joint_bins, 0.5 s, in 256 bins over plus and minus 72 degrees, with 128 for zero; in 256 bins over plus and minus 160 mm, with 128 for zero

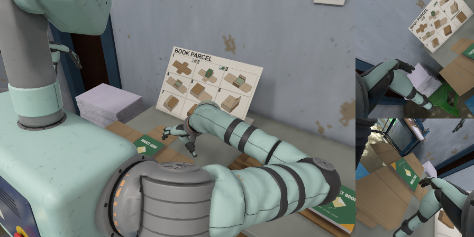R joints 66 49 -63 119 88 -63 12, 404 -20 896, 9 1 -100, 10 99 2, 81, tips 13 -27 93, 18 105 94, 4 106 95. L joints -20 82 62 134 124 -107 67, 329 398 1101, 0 0 -100, -100 0 0, 81, tips 13 10 103, 18 -89 104, 3 -89 105. Torso joints 231. Base. Camera -86 -346 1433, 68 46 -58, 56 -83 0

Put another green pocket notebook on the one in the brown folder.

113 158 141 128 153 136 91 255 128 128 128 128 128 128 128 128 128 128 128 128 128 128 128 128 255 128 128 128 128 128 128 128 128 128 128 128 128 128
